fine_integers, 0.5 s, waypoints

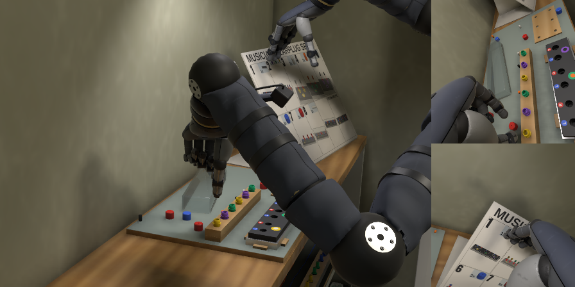R 550 46 259, 0 0 -100, 100 0 0, 96, tips 15 -12 123, 21 106 124, 4 106 125, -13 107 122, -28 104 102. L 391 461 102, 0 0 -100, -72 69 0, 10, tips 15 -29 125, 15 -64 125, 6 -44 74, -10 -40 66, -21 -39 60. Camera -274 1198 446, 65 -71 -27, -74 -68 3
55042,4635,25878,22214,22212,-9,9600,1493,-1193,12310,2112,10562,12425,394,10616,12531,-1256,10666,12164,-2816,10434,10224,39099,46080,10215,-12373,28869,-65,1036,1517,-2865,12455,1507,-6435,12522,643,-4368,7410,-984,-4022,6574,-2135,-3931,5950

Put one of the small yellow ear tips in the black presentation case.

55026,4614,25892,22214,22213,-5,9600,1493,-1193,12310,2112,10562,12425,393,10616,12531,-1256,10666,12164,-2816,10434,10224,38922,46176,8555,-12375,28868,-63,1085,1523,-2821,12463,1478,-6498,12529,634,-4354,7344,-990,-3997,6509,-2110,-3930,5961
